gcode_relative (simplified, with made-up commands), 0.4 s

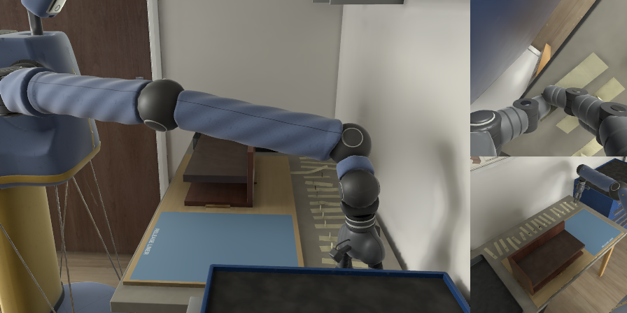R 1042 -637 32, 14 7 -99, -56 83 -2, 12, tips 0 -9 177, 15 3 174, -15 46 178. Base. Camera 815 -1462 649, -6 94 -34, 100 7 0

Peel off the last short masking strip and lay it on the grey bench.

G91 G1 X0.0 Y0.0 Z0.0 A0.0 B0.0 C0.0 S15.5
M100 (thumb) 0.0 -1.3 -0.4
M100 (index) 0.0 11.1 5.1
